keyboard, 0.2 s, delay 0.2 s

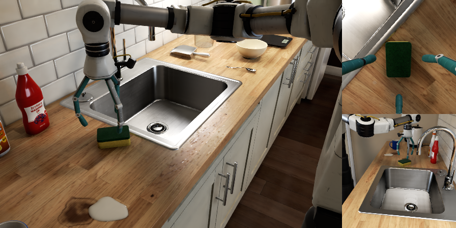R -182 478 722, 0 100 0, -32 0 -95, 108, tips 0 -60 200, 52 30 200, -52 30 200. Camera 557, 0 53 85, 100 0 0

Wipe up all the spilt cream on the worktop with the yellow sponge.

> d1 f9 w1 x3 thumb 0 3 0 index -2 -2 0 middle 2 -1 0
